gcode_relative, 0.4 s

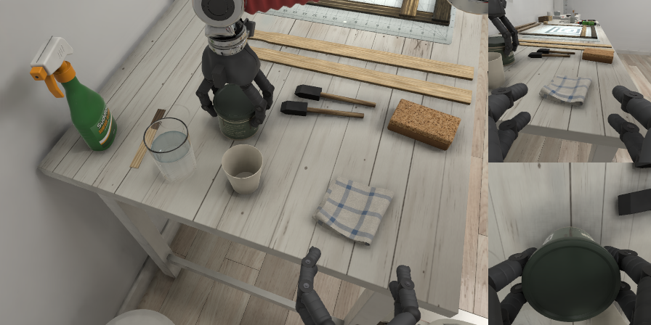R 720 -220 50, 0 0 -100, -100 0 0, 66, tips 19 -40 146, 18 42 146, -18 41 147, -18 -40 146. L 451 21 74, 13 -96 -26, -99 -14 0, 94, tips 18 55 147, 18 -55 147, -18 -54 147, -18 55 147. Camera 495 198 561, 27 -50 -82, -93 -37 -8

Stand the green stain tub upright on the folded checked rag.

T1 G91 G1 X-11.0 Y5.0 Z59.5 A0.0 B0.1 C2.5 S51.6
T2 G91 G1 X0.0 Y0.0 Z0.0 A0.0 B0.0 C0.0 S94.0
